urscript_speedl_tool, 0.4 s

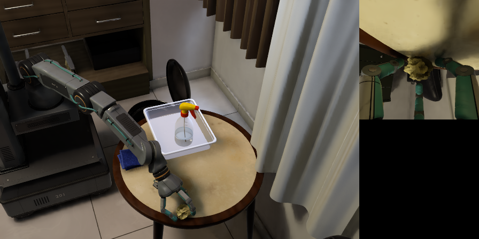R 38 1150 733, 52 71 -48, 85 -35 40, 73, tips 0 -44 146, 39 23 146, -39 23 146. Camera 1666, 1 69 73, 100 -2 0

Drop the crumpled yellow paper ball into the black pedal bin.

speedl(in_tool([0.000, 0.000, 0.000, 0.00, 0.00, 0.00]), a=5)
rq_move(147)
set_thumb([0.000, 0.012, 0.000])
set_index([-0.012, -0.007, 0.000])
set_middle([0.012, -0.008, 0.000])
